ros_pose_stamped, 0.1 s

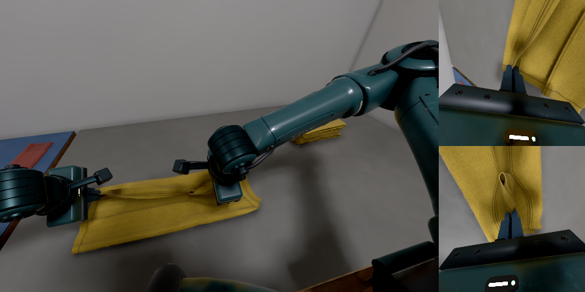R 386 -89 826, 37 1 -93, 93 0 37, 3. L 453 224 812, 58 -1 -82, -82 0 -58, 3. Base. Head -14 39. Camera 112 -21 1194, 75 -19 -63, -25 -97 0
right_pose: {position: {x: 0.3857, y: -0.0893, z: 0.8256}, orientation: {x: 0.694, y: 0.695, z: 0.136, w: 0.131}}
right_gripper: {position: 0.0028}
left_pose: {position: {x: 0.4529, y: 0.2242, z: 0.8117}, orientation: {x: -0.674, y: 0.674, z: -0.217, w: 0.213}}
left_gripper: {position: 0.0028}
base: {forward: 0.0000, left: 0.0000, turn_left: 0.000}
head: {pan: -0.249, tilt: 0.681}

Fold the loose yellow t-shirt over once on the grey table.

right_pose: {position: {x: 0.3927, y: -0.0891, z: 0.8350}, orientation: {x: 0.693, y: 0.695, z: 0.139, w: 0.135}}
right_gripper: {position: 0.0178}
left_pose: {position: {x: 0.4532, y: 0.2240, z: 0.8128}, orientation: {x: -0.672, y: 0.675, z: -0.215, w: 0.216}}
left_gripper: {position: 0.0168}
base: {forward: -0.0002, left: 0.0000, turn_left: 0.000}
head: {pan: -0.248, tilt: 0.684}
